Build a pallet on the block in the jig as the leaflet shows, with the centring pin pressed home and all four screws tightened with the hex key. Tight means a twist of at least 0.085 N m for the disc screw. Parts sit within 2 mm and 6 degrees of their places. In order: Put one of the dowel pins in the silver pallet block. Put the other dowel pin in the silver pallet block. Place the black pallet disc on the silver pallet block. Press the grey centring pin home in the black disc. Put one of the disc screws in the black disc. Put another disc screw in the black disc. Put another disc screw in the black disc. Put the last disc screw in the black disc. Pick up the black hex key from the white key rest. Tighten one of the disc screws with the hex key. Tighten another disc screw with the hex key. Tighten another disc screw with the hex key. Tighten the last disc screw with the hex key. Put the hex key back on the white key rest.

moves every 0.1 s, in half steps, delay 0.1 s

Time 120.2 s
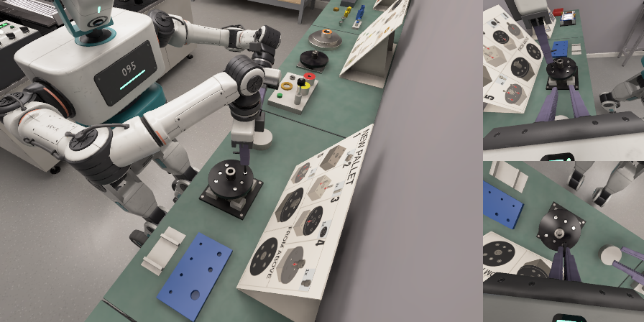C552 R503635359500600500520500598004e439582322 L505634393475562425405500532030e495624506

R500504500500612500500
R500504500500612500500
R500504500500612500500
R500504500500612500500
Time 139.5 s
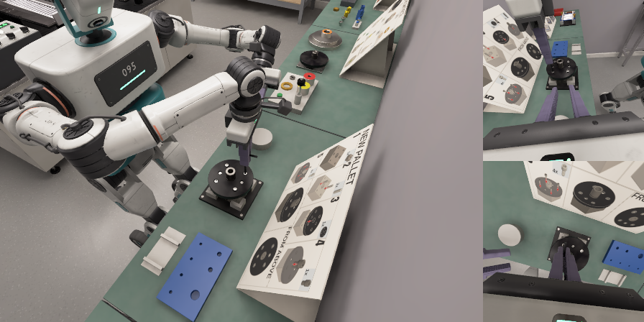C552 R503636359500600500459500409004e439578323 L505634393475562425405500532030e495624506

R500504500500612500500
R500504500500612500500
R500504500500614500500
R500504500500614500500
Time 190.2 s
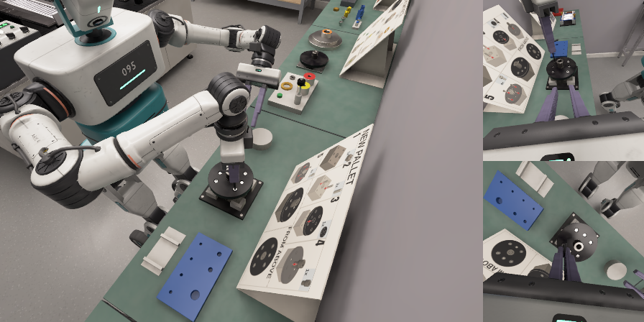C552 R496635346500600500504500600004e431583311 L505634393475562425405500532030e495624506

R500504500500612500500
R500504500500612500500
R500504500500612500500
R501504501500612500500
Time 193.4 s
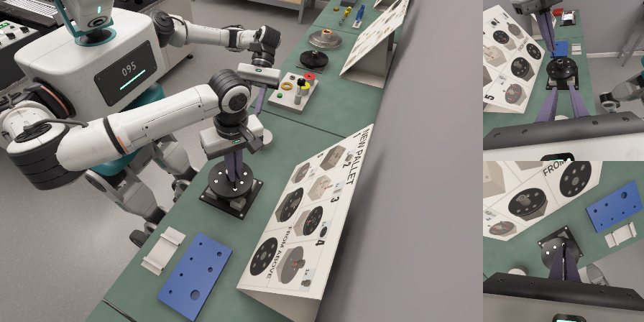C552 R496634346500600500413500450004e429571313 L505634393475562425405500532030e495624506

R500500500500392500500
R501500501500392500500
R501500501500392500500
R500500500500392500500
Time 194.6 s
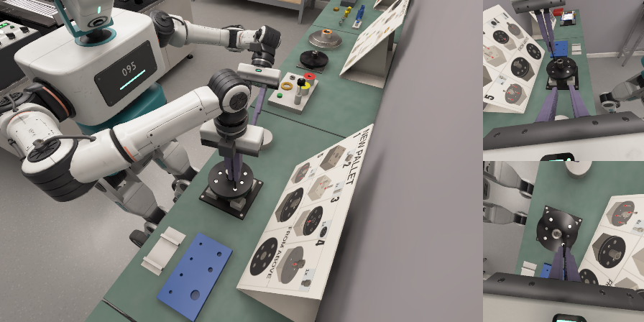C552 R496634346500600500598500481004e430578312 L505634393475562425405500532030e495624506

R500500500500392500500
R499500499500392500500
R499500501500392500500
R500500500499394501500
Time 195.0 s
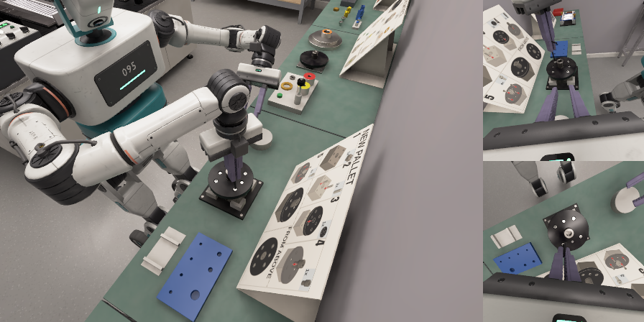C552 R496633346500600500581499558004e430580312 L505634393475562425405500532030e495624506

R500500500499394501500
R500500500500392500500
R500502500500398500500
R500508500500438500500
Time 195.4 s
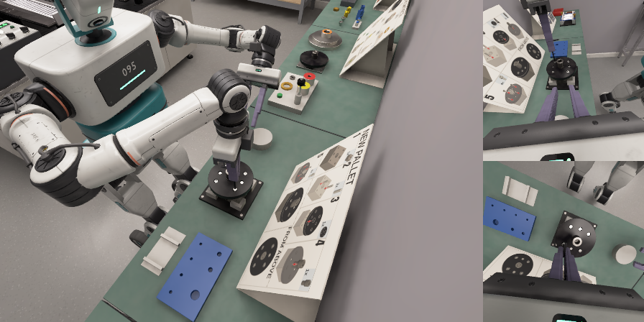C552 R496634346500600500514500599004e431582312 L505634393475562425405500532030e495624506

R500514500500478500500
R500512500
hold
hold
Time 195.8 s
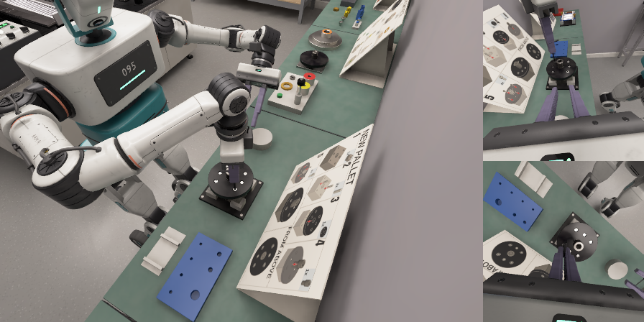C552 R496635346500600500496500600004e431583311 L505633393475562425405500532030e495624506

R500504500500546500500
R500504500500594500500e496490499
R500504500500612500500
R500504500500612500500
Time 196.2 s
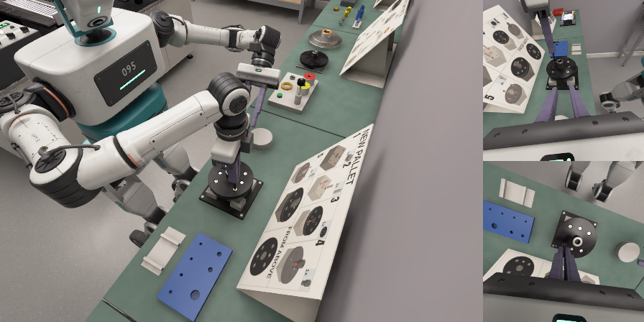C552 R496635346500600500529500596004e431582311 L505634393475562425405500532030e495624506

R500504500500612500500
R500504500500612500500
R500504500500612500500
R501504501500612500500
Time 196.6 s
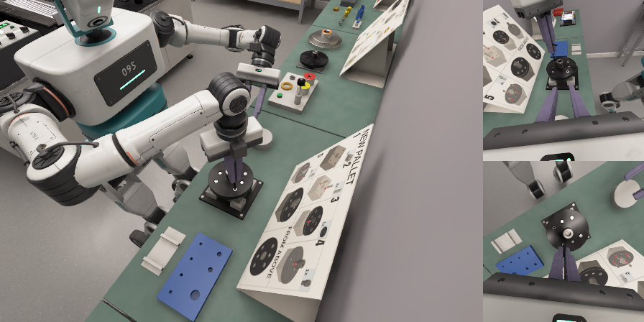C552 R496635346500600500594500533004e430581311 L505634393475562425405500532030e495624506

R501504501500612500500
R500504500501612499500e496488499
R500504500501612499500
R500504500500612500500
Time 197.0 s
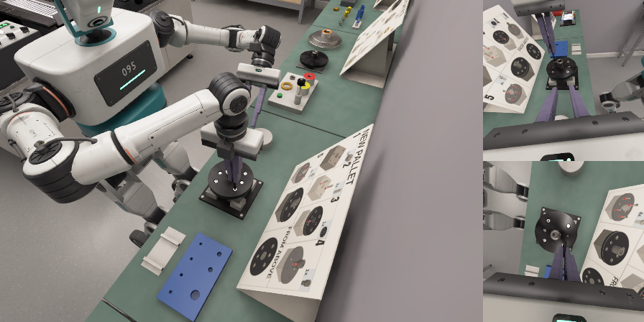C552 R496635346500600500593500462004e430579312 L505634393475562425405500532030e495624506

R501504501500612500500
R501504501500612500500
R500504500500612500500
R500504500500614500500
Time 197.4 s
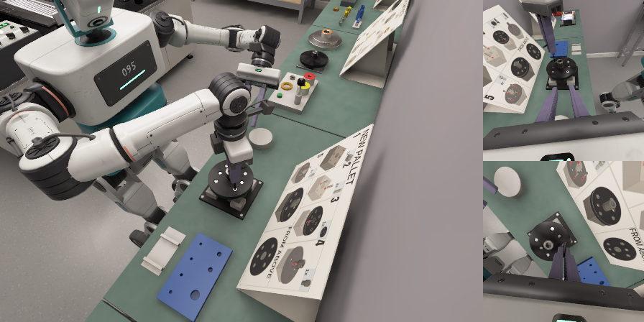C552 R496635346500600500525500403004e430577312 L505634393475562425405500532030e495624506

R500504500500614500500
R500504500500612500500e496484502
R500504500500612500500
R500504500500612500500
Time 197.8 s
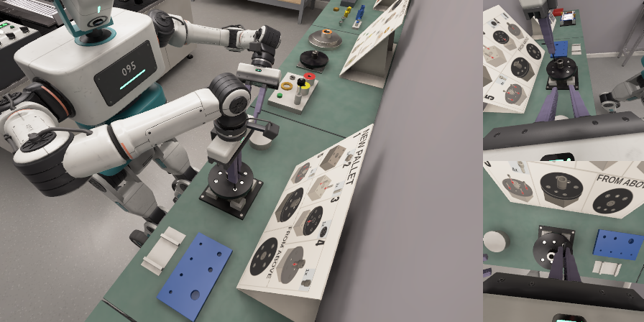C552 R496635346500600500453500412004e429574312 L505633393475562425405500532030e495624506

R500504500500612500500
R500504500500612500500
R500504500500612500500
R500504500500612500500
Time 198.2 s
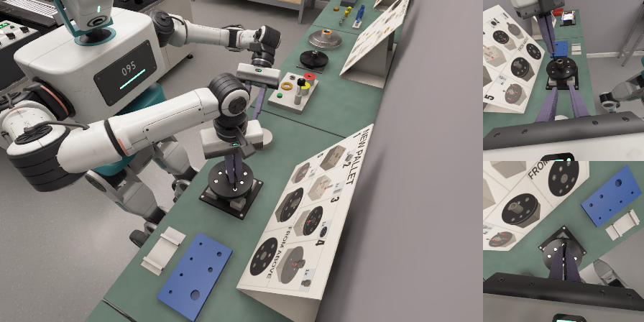C552 R496636346500600500401500486004e428572313 L505634393475562425405500532030e495624506

R500504500500612500500
R500502500500604500500
R500496500500566500500e500484508
R500488500500516500500
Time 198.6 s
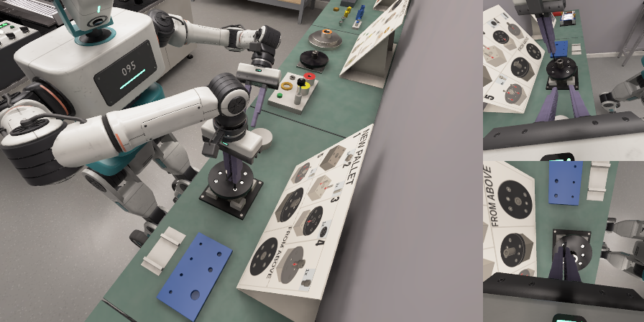C552 R496636346501600500419500559004e428569313 L505634393475562425405500532030e495624506

R500486500500458500500
R500494500500414500500
R501500499499396501500
R501500499500394500500
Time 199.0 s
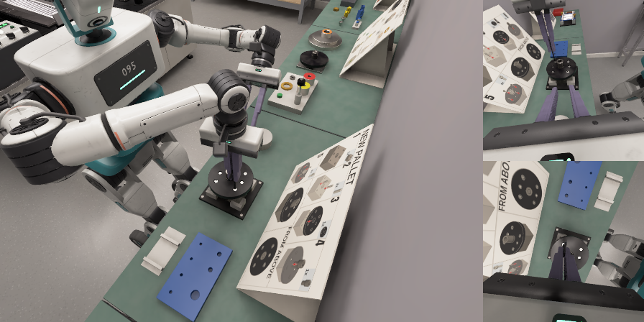C552 R496634345500600500403500523004e428569314 L505633393475562425405500532030e495624506

R500500500500394500500
R500500500500392500500
R501500501500392500500
R500500500500392500500
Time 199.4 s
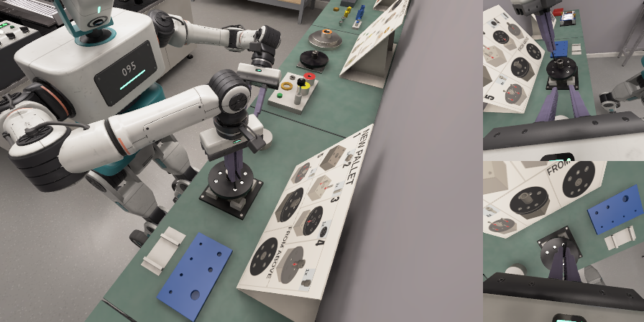C552 R496634345500600500416500446004e429572313 L505634393475562425405500532030e495624506

R500500500500392500500
R500502500500394500500
R501500501500394500500e500502500
R500500500500392500500
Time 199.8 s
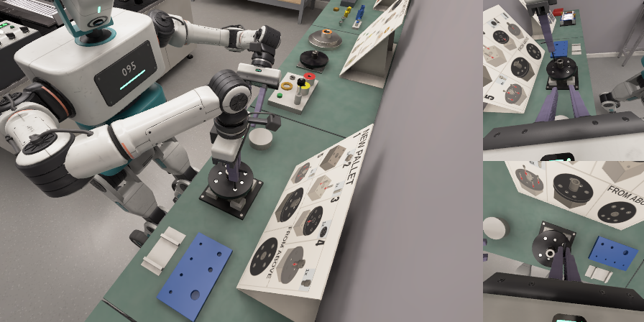C552 R496634346500600500481500402004e430575312 L505634393475562425405500532030e495624506

R499500501500392500500
R500500500500392500500
R500500500500392500500
R500500500500392500500
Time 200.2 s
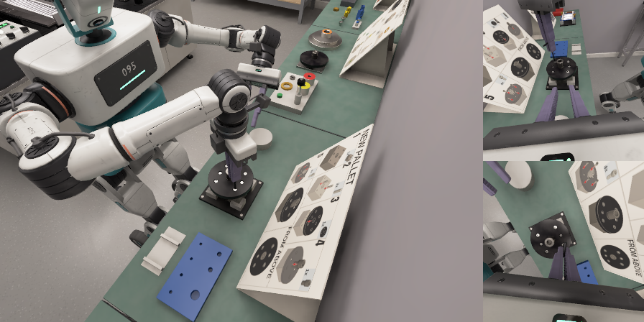C552 R496634346500600500558500419004e430576312 L505634393475562425405500532030e495624506

R499500501500392500500
R500500500500392500500
R500500500500394500500
R500500500499394501500
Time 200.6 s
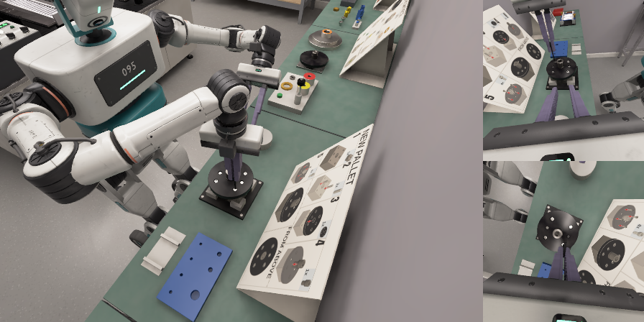C552 R496634346501600500597499477004e430579312 L505634393475562425405500532030e495624506

R500500500499392501500
R500500500500392500500
R499500499500392500500
R499500499500392500500
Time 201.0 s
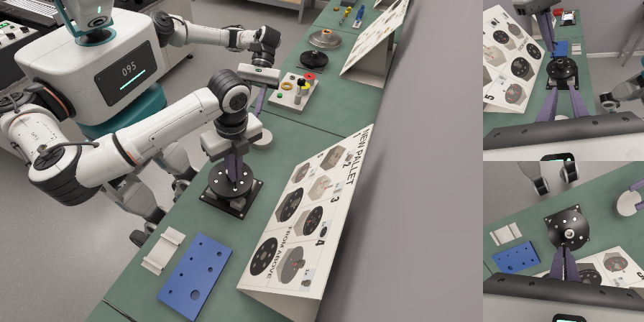C552 R496634346500600500578500562004e431581312 L505634393475562425405500532030e495624506

R500500500500392500500e500500500
R500502500500400500500
R500508500500438500500
R500516500499478501500
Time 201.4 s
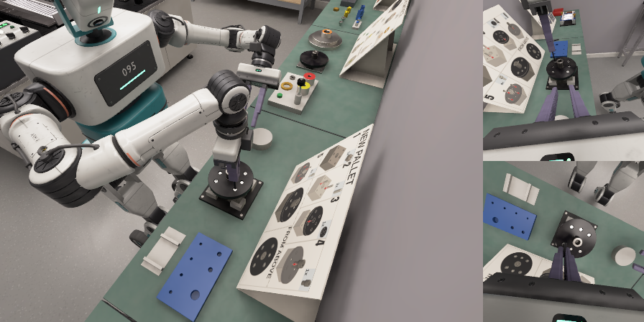C552 R496634346500600500515500599004e431582311 L505634393475562425405500532030e495624506

hold
R500504500500500500500
hold
hold
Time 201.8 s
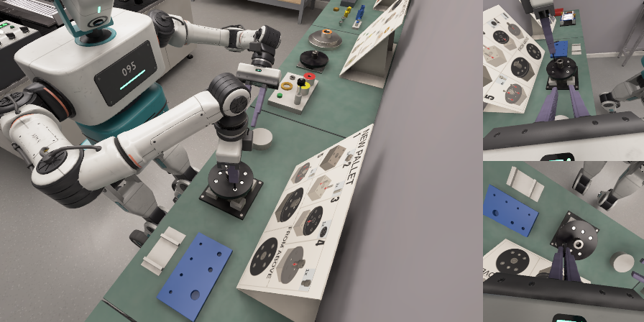C552 R496636346500600500511500599004e431583311 L505634393475562425405500532030e495624506

R500504500500546500500
R500504500500594500500
R500504500500612500500
R500504500500612500500
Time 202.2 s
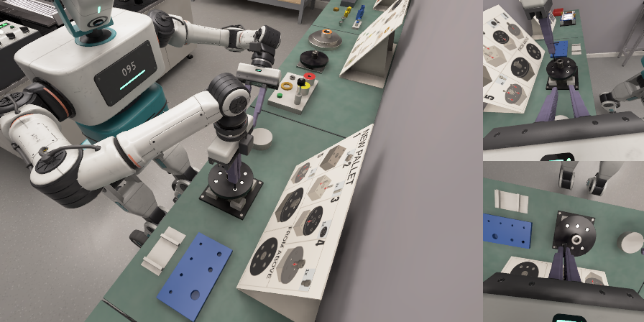C552 R496636346500600500552500585004e431582311 L505634393475562425405500532030e495624506

R501504501500612500500
R501504501500612500500
R500504500500612500500
R500504500501614499500e494488497
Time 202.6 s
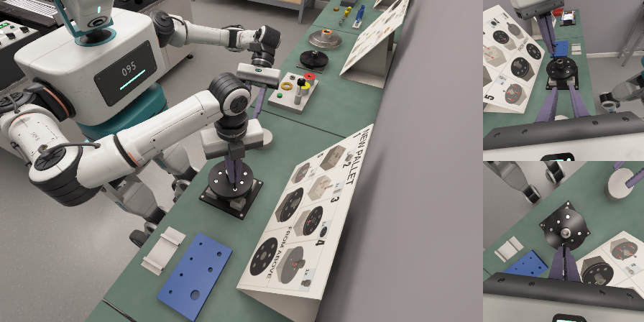C552 R496636346500600499598500519004e431581312 L505634393475562425405500532030e495624506

R500504500501614499500
R501504501500612500500
R501504501500612500500
R501504501500612500500
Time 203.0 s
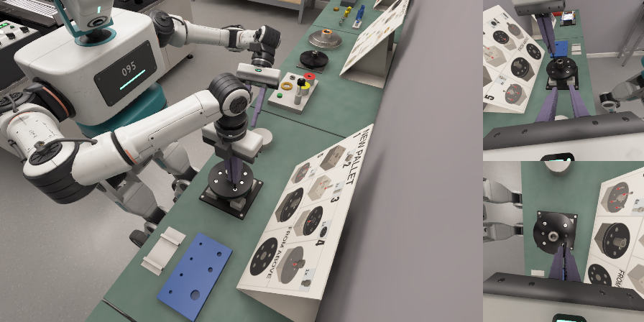C552 R496636346500600500580500440004e430579312 L505634393475562425405500532030e495624506

R500504500501612499500
R500504500501612499500
R500504500500612500500
R501504501500612500500
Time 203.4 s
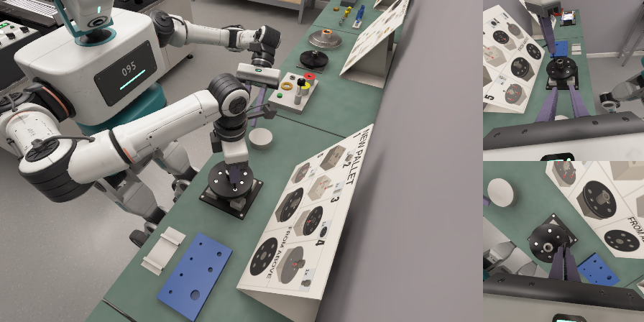C552 R496636346500600500509500400004e430578312 L505634393475562425405500532030e495624506

R500504500500612500500e497484503
R500504500500612500500
R500504500500612500500
R500504500500612500500
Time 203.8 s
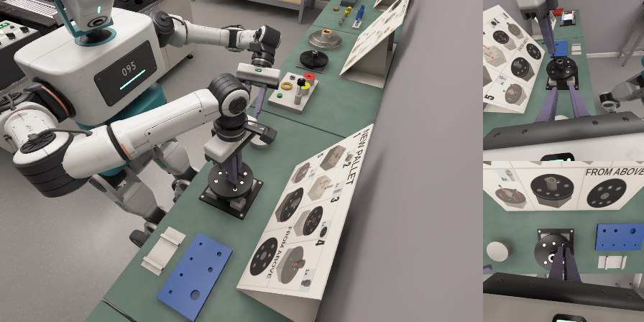C552 R496636346500600500432500426004e429575312 L505634393475562425405500532030e495624506

R500504500500612500500
R500504500500612500500
R500504500500612500500
R500502500500604500500
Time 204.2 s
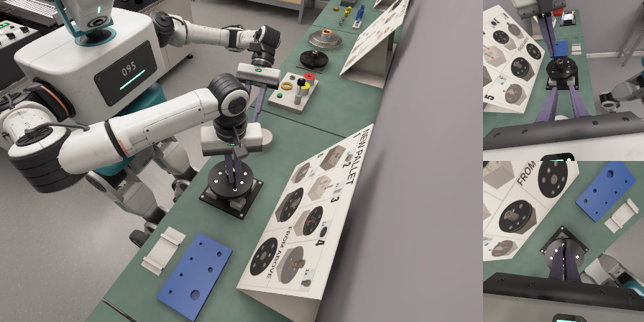C552 R496636346501600500400501501004e428572313 L505634393475562425405500532030e495624506

R500496500501566501500
R500488500501516501500
R500486500500458500500
R500492500499416499500
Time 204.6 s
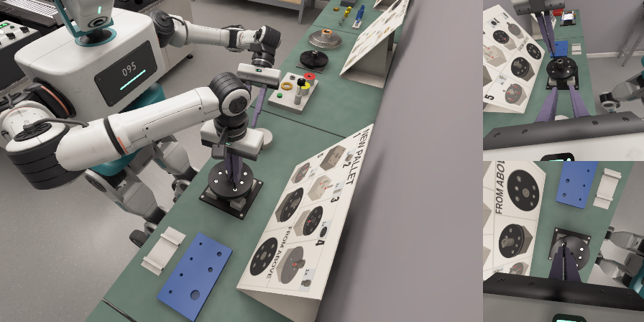C552 R496634346500600500406500533004e428571313 L505634393475562425405500532030e495624506

R500500500500398500500
R501502499500392500500e503506500
R500500500500392500500
R501498501500392500500
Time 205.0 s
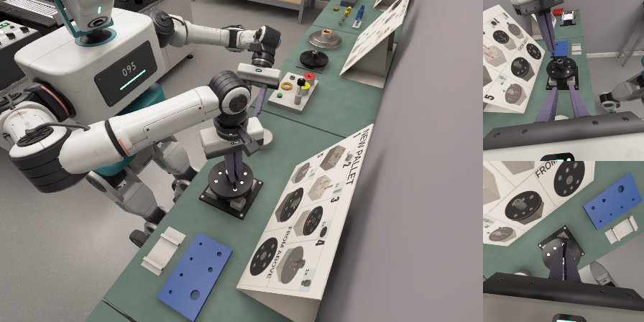C552 R496634345500600500409500458004e429572313 L505634393475562425405500532030e495624506

R500500500500392500500
R500502500500394500500
R500502500500394500500
R500500500500392500500
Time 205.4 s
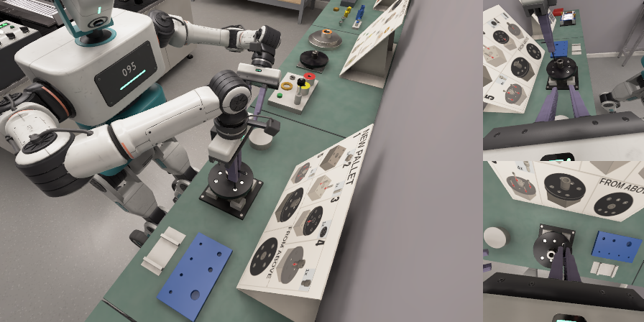C552 R496634346500600500467500406004e429575313 L505634393475562425405500532030e495624506

R500500500500392500500
R500500500500392500500
R500500500500392500500
R500500500500392500500
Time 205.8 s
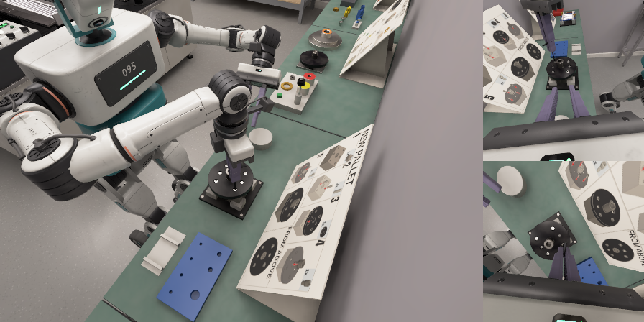C552 R496634346500600500546500411004e430577312 L505634393475562425405500532030e495624506

R500500500500392500500
R500500500500394500500
R499500501500394500500e503502500
R500500500500392500500
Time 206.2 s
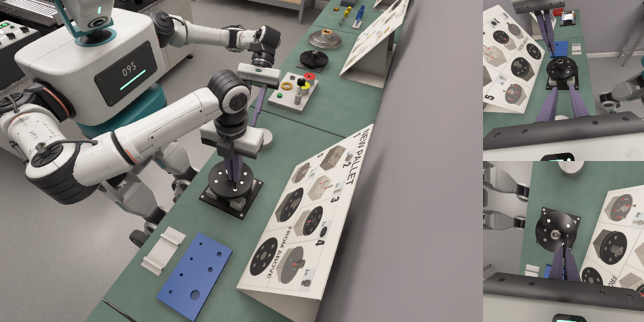C552 R496634346500600500596500472004e430580312 L505634393475562425405500532030e495624506

R500500500500392500500
R500500500500392500500
R500500500500392500500
R500500500499392501500
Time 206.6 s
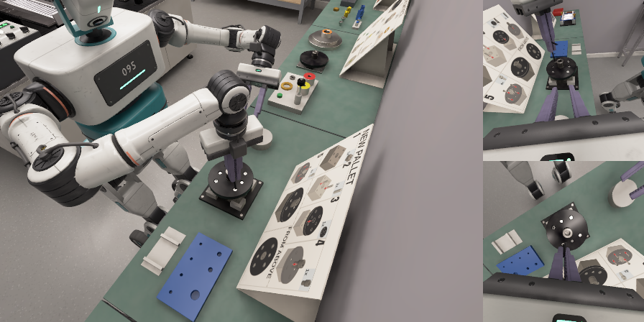C552 R496634346500600500591500542004e431581311 L505634393475562425405500532030e495624506

R499500499499392501500
R500500500500392500500
R500500500500394500500
R500502500500400500500
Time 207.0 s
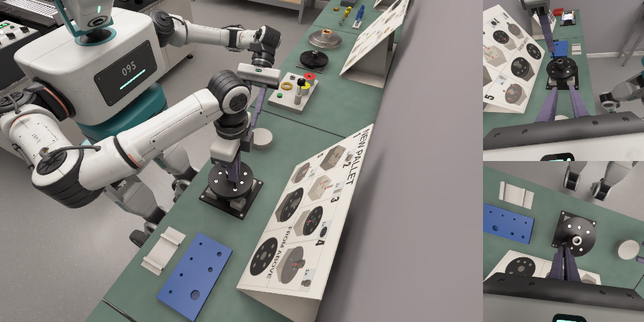C552 R496634346500600500532500595004e431583311 L505634393475562425405500532030e495624506

R500508500500436500500
R500514500
R500512500
hold
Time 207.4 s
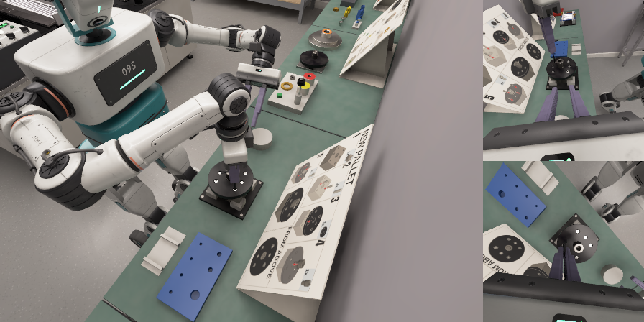C552 R496636346500600500485500599004e431584311 L505634393475562425405500532030e495624506

hold
R500504500500542500500
R500504500500586500500e497490500
R500504500500602500500
R500504500500604500500
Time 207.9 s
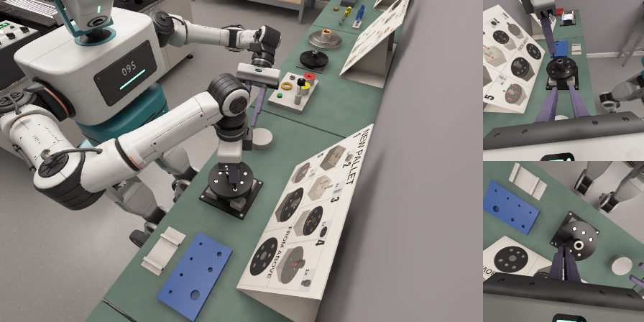C552 R496636346500600500515500599004e431583311 L505634393475562425405500532030e495624506

R500504500500604500500
R500504500500604500500
R500504500500604500500
R500504500500604500500
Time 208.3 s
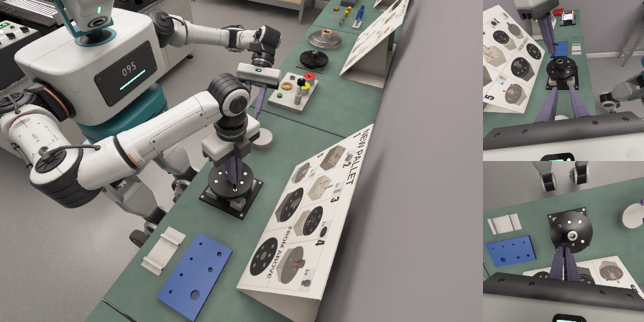C552 R496636346500600500580500561004e431582311 L505634393475562425405500532030e495624506

R500504500500604500500
R500504500500604500500
R500504500500604500500
R500504500500604500500
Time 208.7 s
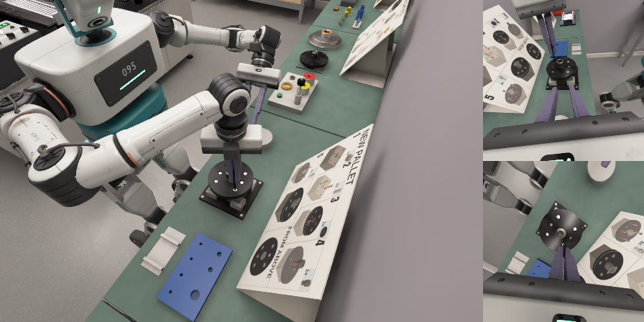C552 R496636346500600500599500488004e431581311 L505634393475562425405500532030e495624506

R500504500500606500500e497488500
R500504500500606500500
R500504500500604500500
R500504500500602500500
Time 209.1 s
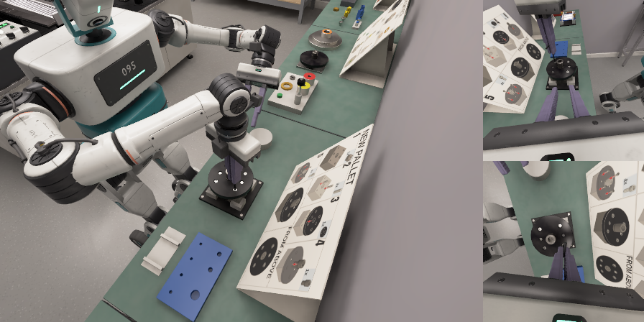C552 R496636346500600500562500422004e430579312 L505633393475562425405500532030e495624506

R500504500500604500500
R500504500500604500500
R500504500500604500500
R500504500500604500500
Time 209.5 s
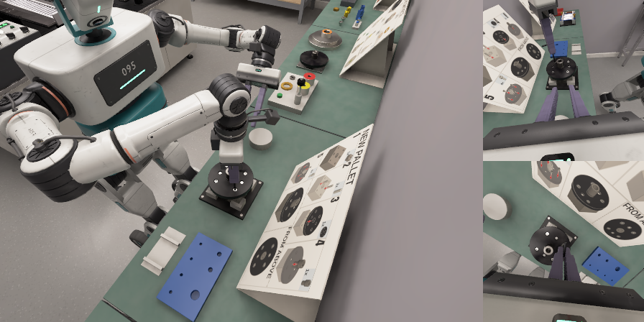C552 R496636346500600500500500400004e430578312 L505634393475562425405500532030e495624506

R500504500500604500500
R500504500500602500500e497486503
R500504500500602500500
R500504500500602500500
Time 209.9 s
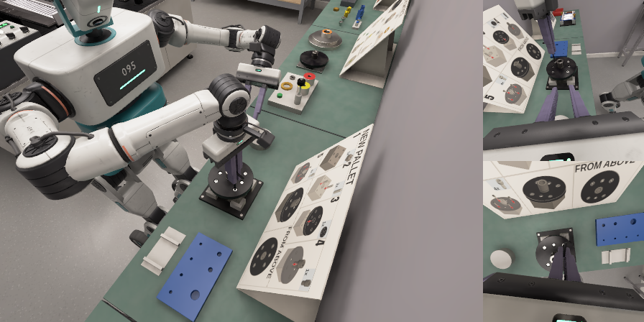C552 R496636346500600500430500428004e429575312 L505634393475562425405500532030e495624506

R500504500500592500500
R500504500500580500500
R500504500500568500500
R500504500500556500500
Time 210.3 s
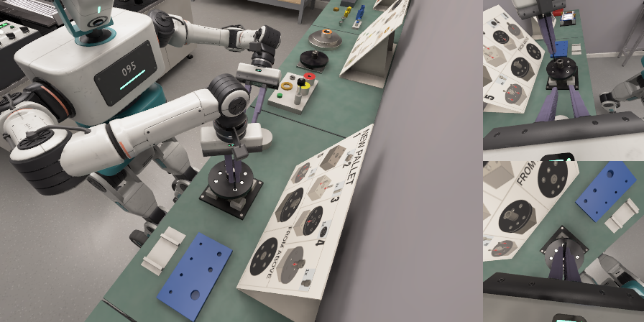C552 R496636346500600500400500497005e429573312 L505634393475562425405500532030e495624506

R500504500500548500500
R500504500500542500500
R500504500500534500500
R500504500500528500500
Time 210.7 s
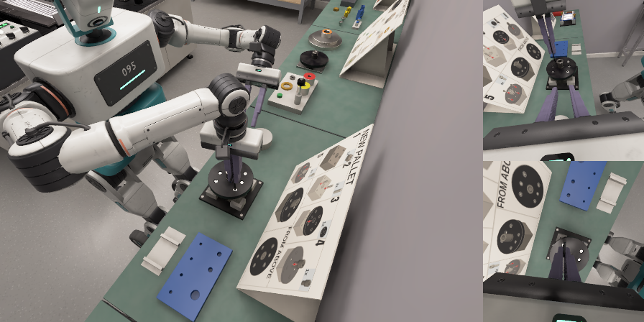C552 R496636346500600500404500529005e429572313 L505634393475562425405500532030e495624506

R500504500500518500500
hold
R501504499501504499500
hold
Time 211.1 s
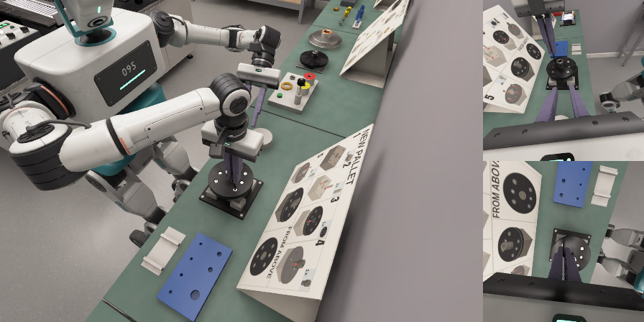C552 R496636346499600499410500543005e429572313 L505634393475562425405500532030e495624506

R500504500501500499500
R500504500501482499500
R501502499500466500500
R501490499500474500500
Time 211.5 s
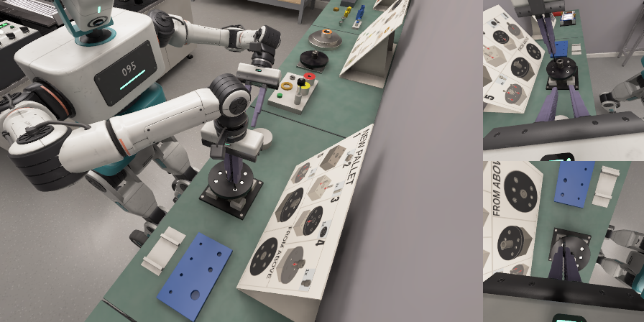C552 R496636346500600500409500541005e429572313 L505634393475562425405500532030e495624506

R500478500500482500500
R500478500499452499500
R500492500500412500500
R500502500500394500500
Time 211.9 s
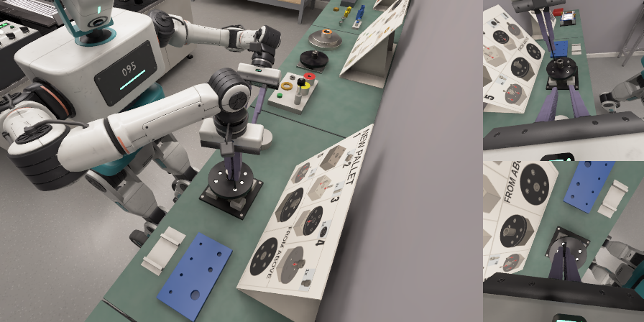C552 R496633346500600500402500520005e429572313 L505634393475562425405500532030e495624506

R500498500501396499500
R497482500504430493500
R493470499511468488500 L497500497499500501500
R476470491518482484500e442498450 L484494482492502503500
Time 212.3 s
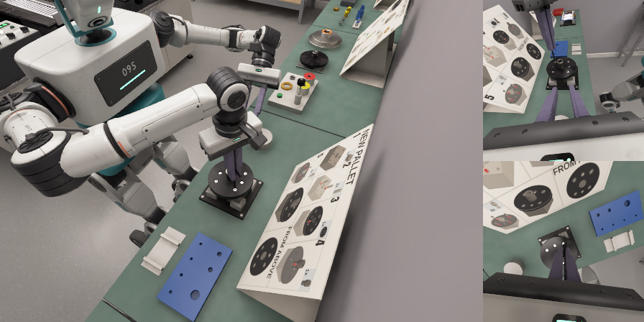C552 R496632346501600501414501449004e428574311 L505634393475562425405500532030e495624506

R456478483521484481500 L468488464483504506500
R443484476522484480500 L452482449478506509500
R440488473524482481500 L442480439472508512503
R440488473522482482500 L439478436471508513500
